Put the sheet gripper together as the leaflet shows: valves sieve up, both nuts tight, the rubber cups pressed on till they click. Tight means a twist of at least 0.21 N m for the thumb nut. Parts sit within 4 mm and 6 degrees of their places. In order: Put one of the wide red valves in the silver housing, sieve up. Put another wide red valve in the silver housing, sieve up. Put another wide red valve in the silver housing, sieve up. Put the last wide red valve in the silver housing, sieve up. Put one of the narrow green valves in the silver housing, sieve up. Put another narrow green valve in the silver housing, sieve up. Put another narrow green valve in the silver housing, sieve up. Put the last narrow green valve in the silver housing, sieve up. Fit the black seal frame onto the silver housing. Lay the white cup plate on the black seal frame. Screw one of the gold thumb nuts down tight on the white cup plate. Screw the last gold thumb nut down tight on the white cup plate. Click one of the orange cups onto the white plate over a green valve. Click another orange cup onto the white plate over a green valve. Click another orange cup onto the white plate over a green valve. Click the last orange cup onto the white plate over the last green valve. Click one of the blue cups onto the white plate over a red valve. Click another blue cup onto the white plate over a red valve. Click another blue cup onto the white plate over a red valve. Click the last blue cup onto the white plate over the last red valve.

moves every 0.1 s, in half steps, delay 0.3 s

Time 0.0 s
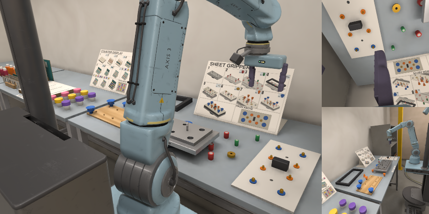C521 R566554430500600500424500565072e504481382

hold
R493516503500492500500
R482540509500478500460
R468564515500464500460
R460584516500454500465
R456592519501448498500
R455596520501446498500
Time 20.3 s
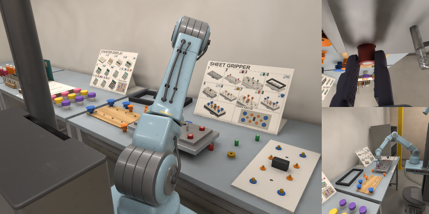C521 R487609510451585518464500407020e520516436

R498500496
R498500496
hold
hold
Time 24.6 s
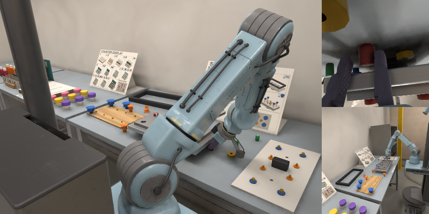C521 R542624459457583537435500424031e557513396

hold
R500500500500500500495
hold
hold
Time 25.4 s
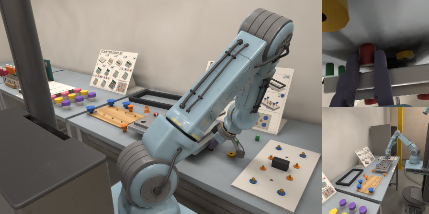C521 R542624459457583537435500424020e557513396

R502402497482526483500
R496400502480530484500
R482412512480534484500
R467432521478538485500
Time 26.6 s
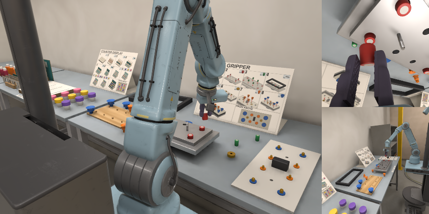C521 R532591463494598519402498481020e507487399

R411518549500550493500
R416516549513548487500e419514527
R423514547519544486500e412514520
R426512544522538486500
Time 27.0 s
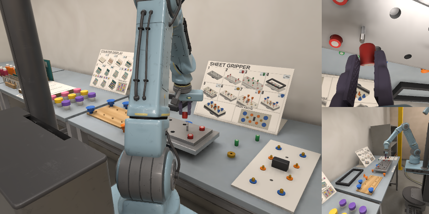C521 R513594473501600509402499518020e495489409

R426514544522536486500
R420516547521536487500
R419518549519536486500
R424520548523540484500
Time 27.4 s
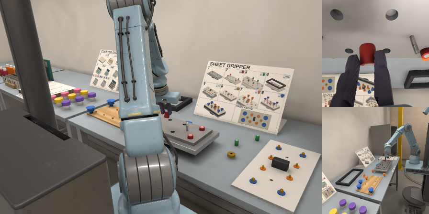C521 R498596482513598516411504546020e478493414

R430522542525544481500
R449524528524540482500
R474524516520532485500
R493516507511518491500
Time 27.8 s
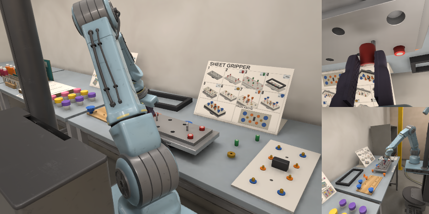C521 R480601494532591526431504572020e453502419

hold
R501500498500502500500
hold
hold
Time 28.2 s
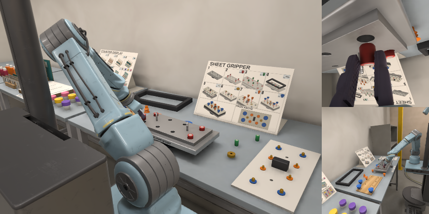C521 R472605499549582528450500586020e433515420

hold
R500504500
R498508499
R498512499
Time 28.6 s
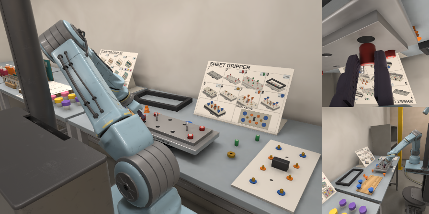C521 R472605498549582528450500587020e433516419

R498514499
R500514500
R500512500
R500508500
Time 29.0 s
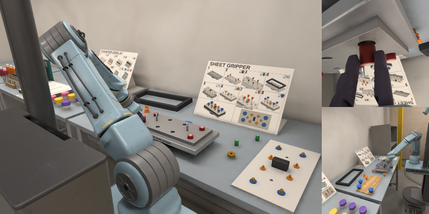C521 R472607498549582528450500587020e432516420

R500506500500500500510
R499504502
R498502503
R498500503
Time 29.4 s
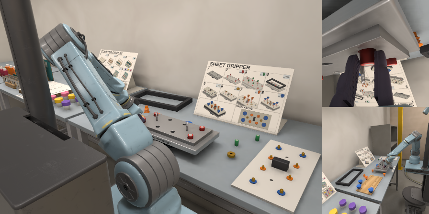C521 R472609498549582528450500587020e432518421

hold
hold
hold
hold
R507476500497500505500
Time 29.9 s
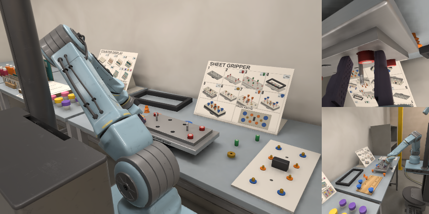C521 R472610499549582528450500587031e431518421

R519454501495500511494
R548448501493500514500
R572452501489500517500
R588452502489500517500
R593452502493500514500
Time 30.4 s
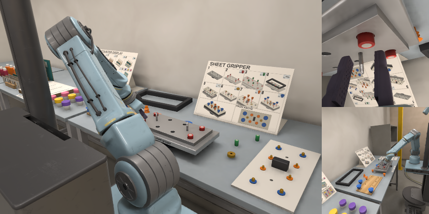C521 R475603499545586526450500587027e437513421

R591456501495500511500
R593456502493500510500
R593458502491500513500
R593460502490500518500
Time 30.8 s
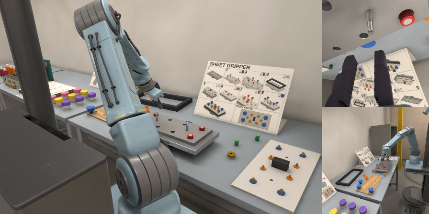C521 R491594499536591520450500587025e457503422

R595472502488500521500
R594488501487500523500
R587524501487500523500
R573556499488500521500
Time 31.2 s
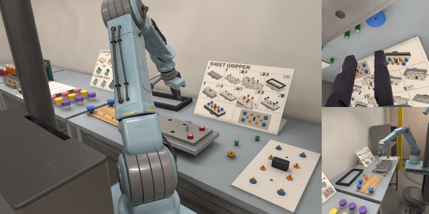C521 R514584499524596514450500587025e474499423

R550582500490500515500
R533594501493500510500
R517600500496500509500
R510600500497500508500
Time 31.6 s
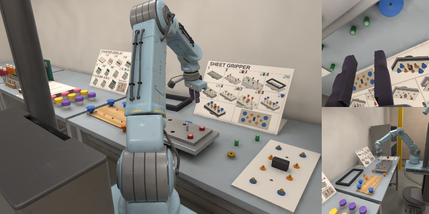C521 R531592499508600504450500587025e492504430

R503582499497500505500
R501560498498500503500
R500532500
hold
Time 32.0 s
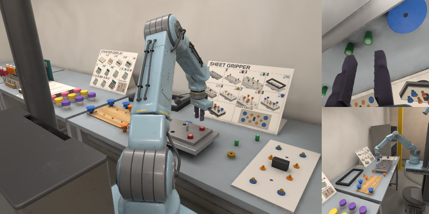C521 R535613499501600501450500587025e500514440

hold
hold
R506512502
R512522503
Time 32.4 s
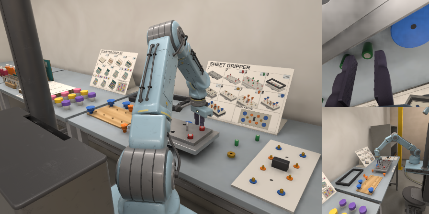C521 R535619499500600500450500587025e502518443

R512528503
R507526500
R502516497
R502506497
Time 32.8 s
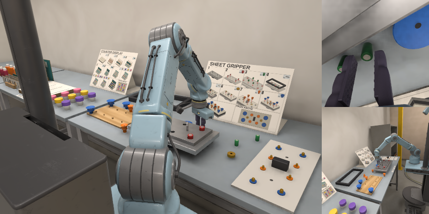C521 R536622499500600500450500587025e503520444

hold
hold
R500500500500500500487
hold
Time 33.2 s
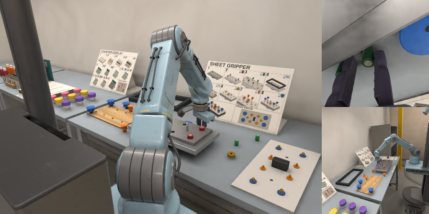C521 R537625499500600500450500587025e504522445

hold
hold
hold
R500500500500500500495
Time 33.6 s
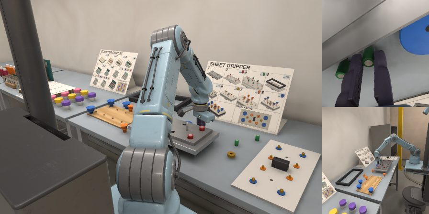C521 R537625499500600500450500587015e504522445

hold
hold
R500478500
R498452499e486476485
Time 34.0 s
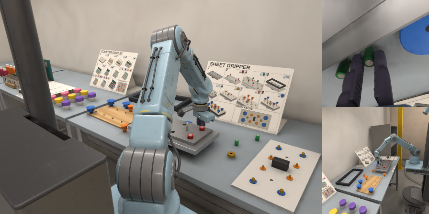C521 R537625499500600500450500587015e504522445

R492428494
R484418492
R470422480
R451438469
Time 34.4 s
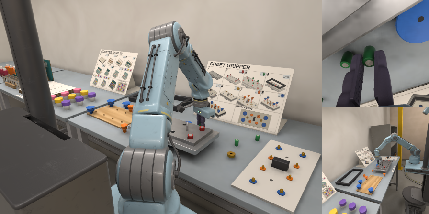C521 R537618499500600501450500587015e503519444

R433462460
R430488457
R445512467
R469524481
